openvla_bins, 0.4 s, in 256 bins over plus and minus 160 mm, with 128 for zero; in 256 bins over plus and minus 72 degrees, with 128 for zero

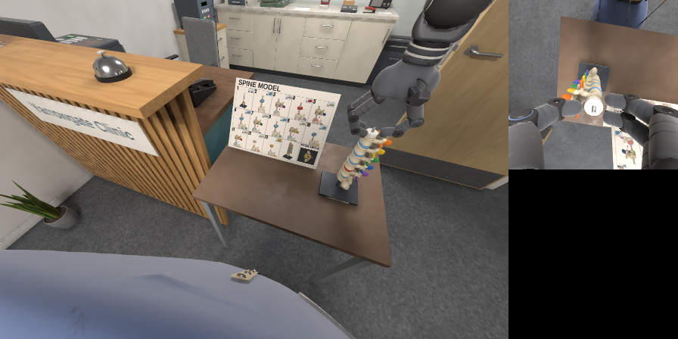R 322 -99 464, 4 62 78, -96 -18 19, 32, tips 0 -28 158, 15 26 160, -15 26 160. Base. Camera 575, 0 -63 -78

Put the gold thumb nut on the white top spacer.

127 121 119 128 128 128 56 128 127 128 128 128 128 128 128 128 128 128 128
